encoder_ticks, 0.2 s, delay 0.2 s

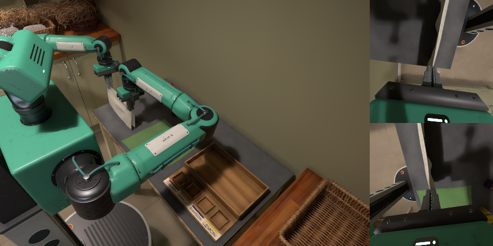R joints 88 1 -82 102 -87 91 12, 405 148 136, -9 10 -99, 100 -1 -9, 2. L joints 106 79 -101 126 -77 92 -43, 413 362 134, -9 -10 -99, -100 2 9, 2. Torso joints 581. Base. Camera 40 -624 863, 48 52 -71, 76 -65 3
3048,2063,1118,3213,1064,3089,2183,2,3257,2946,903,3485,1176,3090,1555,2,581,0,0,2048

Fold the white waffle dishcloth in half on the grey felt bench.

2996,2074,1066,3114,1007,3046,2068,0,3189,2863,845,3374,1114,2990,1511,2,580,0,0,2048
